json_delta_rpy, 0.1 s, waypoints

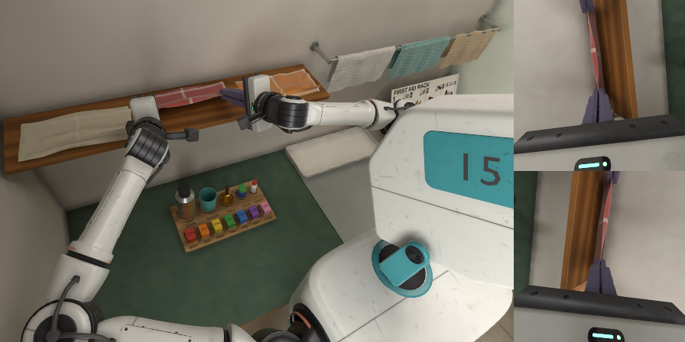R 657 49 1240, 89 17 -43, 44 -2 90, 2. L 665 246 1241, 87 -24 -43, -44 2 -90, 2. Base. Camera 39 354 1792, 50 -37 -79, -47 -88 12

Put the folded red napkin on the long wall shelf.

{"right": {"position": {"x": -8.4, "y": 0.4, "z": -7.2}, "rotation": {"roll": -0.5, "pitch": -1.7, "yaw": 0.3}, "grip": 0.00}, "left": {"position": {"x": -7.9, "y": 0.4, "z": -7.3}, "rotation": {"roll": 0.1, "pitch": -1.8, "yaw": -0.1}, "grip": 0.00}, "base": {"forward": 0.4, "left": 0.0, "turn_left": 0.0}}
